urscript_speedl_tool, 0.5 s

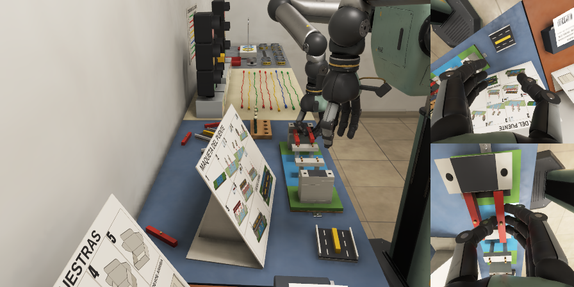R 330 526 1189, 0 100 -1, 100 0 -9, 9, tips 0 -16 145, 23 11 146, 0 11 146, -23 10 146. L 259 333 736, 0 100 0, -62 0 -78, 54, tips 0 36 145, 23 -36 147, 0 -35 146, -23 -35 146. Base. Camera 636, -1 43 90, 100 3 0

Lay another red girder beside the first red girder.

speedl(in_tool([0.001, -0.001, 0.014, 0.00, 0.00, 0.00]), a=5) # right
rq_move(255) # right
set_thumb([0.000, 0.000, 0.000]) # right
set_index([0.000, 0.000, 0.000]) # right
set_middle([0.000, 0.000, 0.000]) # right
set_ring([0.000, 0.000, 0.000]) # right
speedl(in_tool([0.000, 0.000, 0.000, 0.00, 0.00, 0.00]), a=5) # left
rq_move(145) # left
set_thumb([0.000, 0.000, 0.000]) # left
set_index([0.000, 0.000, 0.000]) # left
set_middle([0.000, 0.000, 0.000]) # left
set_ring([0.000, 0.000, 0.000]) # left
set_base([0.000, 0.000, 0.000])
